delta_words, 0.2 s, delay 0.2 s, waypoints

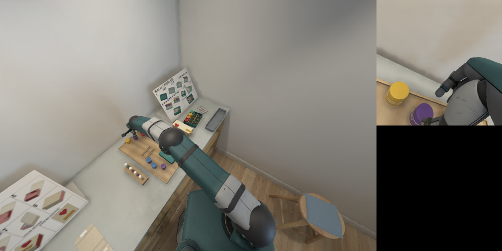R -394 742 523, -8 99 -7, -64 0 77, 25, tips 15 19 125, 15 75 126, 6 43 74. Base. Head 9 51. Camera 815, 0 78 63, 100 0 0

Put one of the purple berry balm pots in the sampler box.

R left 1 down 16 near 2 tipaway 0 close 1t500500500i500500500m500500500 B500500501
